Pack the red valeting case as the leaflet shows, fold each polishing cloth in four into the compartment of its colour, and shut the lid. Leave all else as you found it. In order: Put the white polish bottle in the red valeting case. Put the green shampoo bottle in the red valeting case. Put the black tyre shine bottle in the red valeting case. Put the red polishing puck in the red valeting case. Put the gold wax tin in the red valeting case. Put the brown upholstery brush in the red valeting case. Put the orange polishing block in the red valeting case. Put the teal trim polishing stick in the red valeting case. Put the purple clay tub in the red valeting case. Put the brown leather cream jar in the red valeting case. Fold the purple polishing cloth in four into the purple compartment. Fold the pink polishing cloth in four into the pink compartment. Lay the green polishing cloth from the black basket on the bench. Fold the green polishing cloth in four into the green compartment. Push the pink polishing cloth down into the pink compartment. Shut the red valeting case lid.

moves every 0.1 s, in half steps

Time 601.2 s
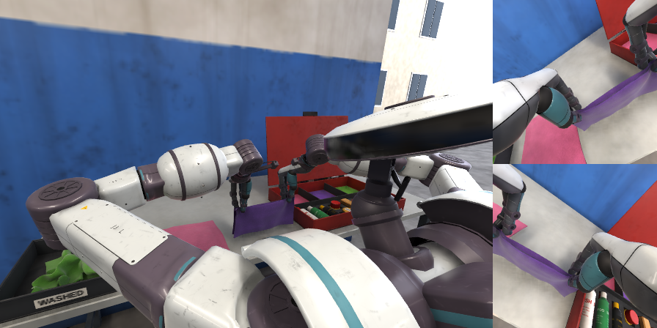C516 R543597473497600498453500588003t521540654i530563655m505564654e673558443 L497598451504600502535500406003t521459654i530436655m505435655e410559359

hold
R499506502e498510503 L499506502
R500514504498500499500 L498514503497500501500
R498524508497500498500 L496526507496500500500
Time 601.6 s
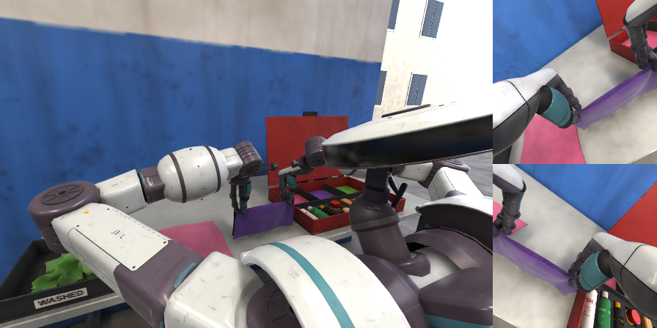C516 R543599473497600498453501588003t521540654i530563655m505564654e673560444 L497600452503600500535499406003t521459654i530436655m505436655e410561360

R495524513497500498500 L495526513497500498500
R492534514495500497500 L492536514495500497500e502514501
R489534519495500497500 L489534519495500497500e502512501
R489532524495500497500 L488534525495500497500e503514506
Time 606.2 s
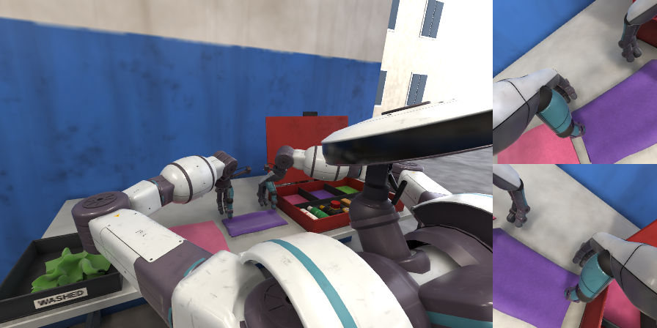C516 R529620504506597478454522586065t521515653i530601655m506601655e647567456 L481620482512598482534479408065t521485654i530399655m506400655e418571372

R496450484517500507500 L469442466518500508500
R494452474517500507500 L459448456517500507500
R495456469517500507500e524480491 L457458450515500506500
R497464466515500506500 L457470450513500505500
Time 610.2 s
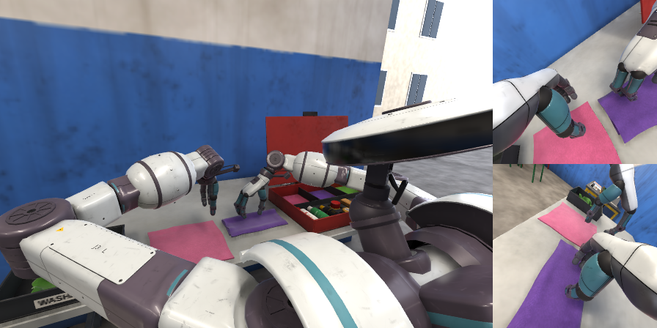C516 R509622481499600499409498459055t521520653i530596655m506596655e637579458 L466606466503600501535500406065t521485654i530399655m506400655e404565348

R500526500
R500516500
hold
hold
hold
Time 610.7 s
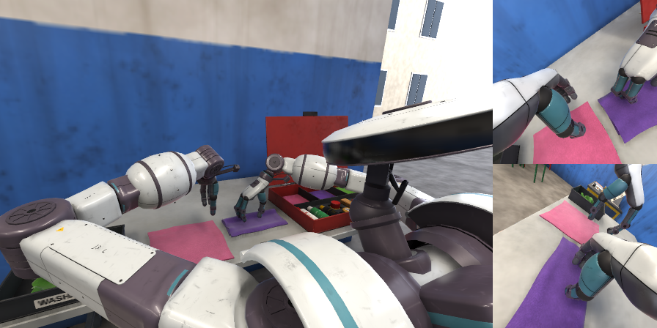C516 R509625481499600499409498459055t521520653i530596655m506596655e636581458 L466606466503600501535500406065t521485654i530399655m506400655e404565348

R500504500
R500510500
R500514500
R500512500
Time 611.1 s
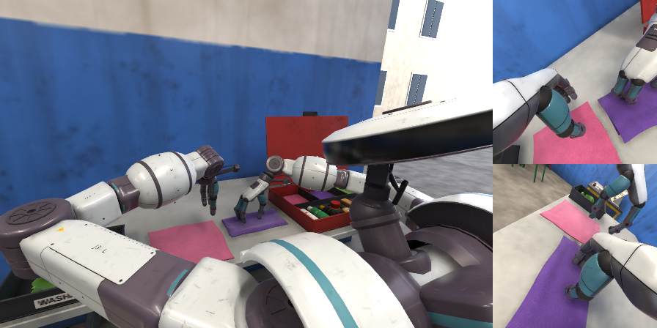C516 R509627481499600499409498459055t521520653i530596655m506596655e636582458 L466606466503600501535500406065t521485654i530399655m506400655e404565348

R500510500
R500510500
R500510500
Rt500499500
Ri500501500
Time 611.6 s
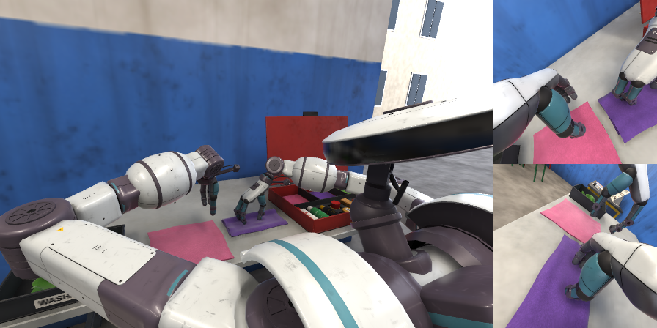C516 R509628481499600499409498459055t521520653i530596655m506596654e636583458 L466606466503600501535500406065t521485654i530399655m506400655e404565348

R500508500
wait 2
Rt500503500i500497500m500497500
Rt500505500i500495500m500495500
hold
Ri500495500m500495500
R500510500t500504500i500495500m500495500
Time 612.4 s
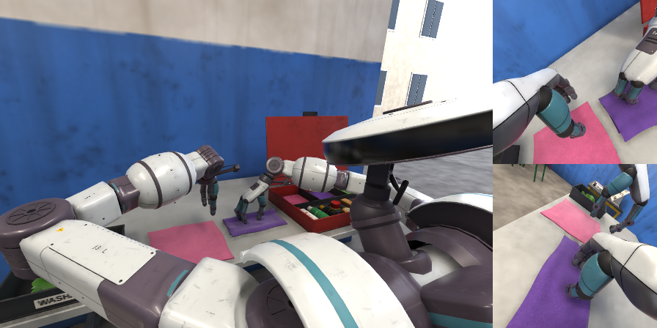C516 R509628481499600499409498459048t521523653i530591655m506591654e636583458 L466606466503600501535500406065t521485654i530399655m506400655e404565348

Rt500504500i500495500m500495500
R502508501t500504500i500495500m500495500
Rt500505500i500495500m500495500
Ri500495500m500495500
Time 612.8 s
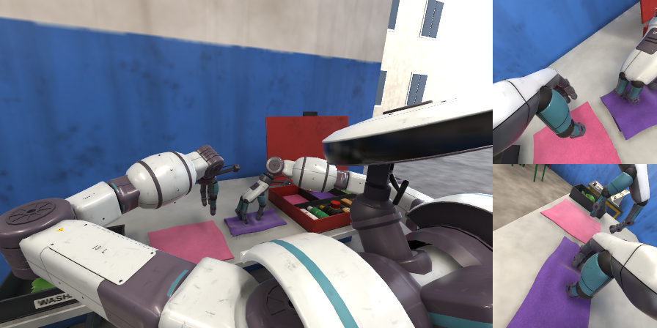C516 R509628481499600499409499459039t521526653i530586655m506586654e636583458 L466606466503600501535500406065t521485654i530399655m506400655e404565348

Rt500505500i500495500m500495500
Rt500505500i500495500m500495500
Rt500505500i500495500m500495500
Rt500505500i500495500m500495500
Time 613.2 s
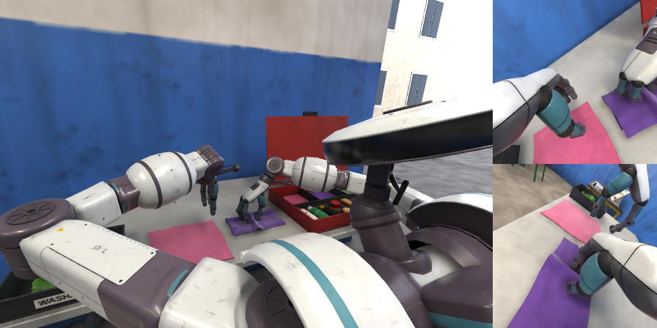C516 R509628481499600499409499459029t521530653i530580655m506580654e636583458 L466606466503600501535500406065t521485654i530399655m506400655e404565348

Rt501506500i500495500m500495500
Rt501506500i500495500m500495500
Rt501506500i500495500m500495500
Rt500506500i500495500m500495500
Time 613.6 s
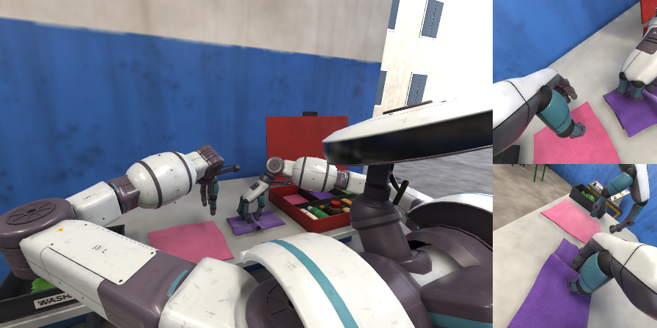C516 R509628481499600499409499459019t521535654i529574655m506574654e636583458 L466606466503600501535500406065t521485654i530399655m506400655e404565348

Rt500507500i500494500m500495500
Rt500507500i500494500m500495500
Ri500493500m500494500
Rt500503499i500492499m500494499
